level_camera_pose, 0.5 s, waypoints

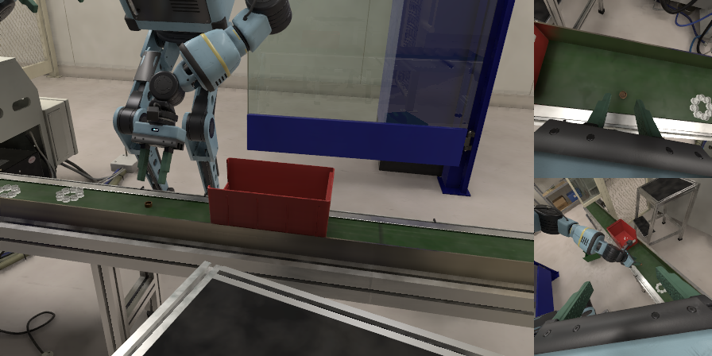R -475 86 1061, 71 60 -37, -54 12 -83, 110. L -256 447 896, -14 86 -50, -96 -1 26, 42. Camera 912, 1 44 90, 100 -2 0
R381521515571560463446512417110 L436612474486586450404499526042

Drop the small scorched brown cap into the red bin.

L434624469485585450404500528042
